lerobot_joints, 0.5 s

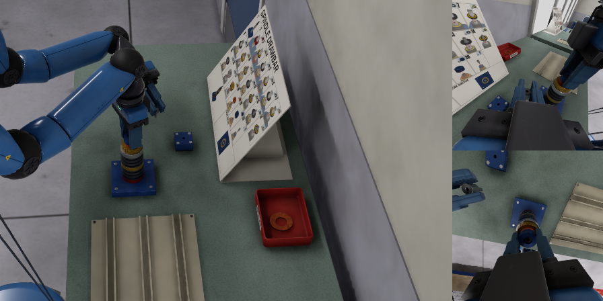R joints -45 29 73 0 -102 21, 451 160 1016, 0 0 -100, 41 -91 0, 35. L joints 34 10 76 70 -95 -96, 518 259 1019, 43 -83 -34, -89 -46 0, 14. Torso joints 845. Base. Camera 451 -1014 2175, 14 69 -71, 99 -13 6
{"right_j1.pos": -45.4, "right_j2.pos": 29.1, "right_j3.pos": 72.9, "right_j4.pos": 0.0, "right_j5.pos": -101.7, "right_j6.pos": 21.0, "right_grip.pos": 37, "left_j1.pos": 34.0, "left_j2.pos": 9.6, "left_j3.pos": 75.9, "left_j4.pos": 69.7, "left_j5.pos": -94.6, "left_j6.pos": -96.5, "left_grip.pos": 15, "t1.pos": 844.7, "forward.pos": 0.0, "left.pos": 0.0, "turn_left.pos": 0.0}

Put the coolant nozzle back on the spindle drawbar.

{"right_j1.pos": -45.4, "right_j2.pos": 28.9, "right_j3.pos": 73.1, "right_j4.pos": -0.1, "right_j5.pos": -101.8, "right_j6.pos": 32.0, "right_grip.pos": 27, "left_j1.pos": 34.0, "left_j2.pos": 9.6, "left_j3.pos": 76.0, "left_j4.pos": 69.7, "left_j5.pos": -94.6, "left_j6.pos": -96.4, "left_grip.pos": 0, "t1.pos": 844.7, "forward.pos": 0.0, "left.pos": 0.1, "turn_left.pos": 0.0}
